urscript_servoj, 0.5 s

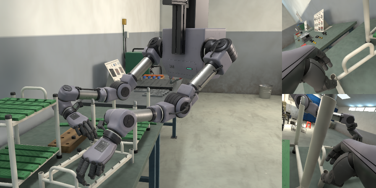R joints 47 0 54 60 -106 -65, 566 -84 84, -31 34 -89, 10 94 33, 34, tips 15 22 124, 23 71 126, 5 71 125, -11 40 66, -27 38 60. L joints 48 -4 48 -10 -50 27, 765 238 85, 19 -15 -97, -94 -32 -13, 34, tips 15 -22 125, 23 -71 125, 5 -71 125, -11 -40 66, -27 -37 59. Torso joints 455. Base. Camera 1183 1029 556, -62 -76 -21, -78 63 0
servoj([0.8159, -0.0083, 0.9422, 1.0556, -1.8505, -1.1284]) # right
rq_move(165) # right
set_thumb([0.015, 0.022, 0.124]) # right
set_index([0.023, 0.071, 0.126]) # right
set_middle([0.005, 0.071, 0.125]) # right
set_ring([-0.011, 0.040, 0.066]) # right
set_little([-0.027, 0.038, 0.060]) # right
servoj([0.8328, -0.0649, 0.8350, -0.1777, -0.8749, 0.4754]) # left
rq_move(165) # left
set_thumb([0.015, -0.022, 0.125]) # left
set_index([0.023, -0.071, 0.125]) # left
set_middle([0.005, -0.071, 0.125]) # left
set_ring([-0.011, -0.040, 0.066]) # left
set_little([-0.027, -0.037, 0.059]) # left
set_torso([0.455])
set_base([0.000, 0.000, 0.0000])

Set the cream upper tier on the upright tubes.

servoj([0.8298, -0.0103, 0.8404, 1.0319, -1.8032, -1.2087]) # right
rq_move(166) # right
set_thumb([0.015, 0.023, 0.125]) # right
set_index([0.022, 0.072, 0.126]) # right
servoj([0.8267, -0.0618, 0.7640, -0.1862, -0.7969, 0.4910]) # left
rq_move(164) # left
set_index([0.022, -0.072, 0.125]) # left
set_little([-0.027, -0.038, 0.058]) # left
set_base([0.000, 0.000, -0.0001])
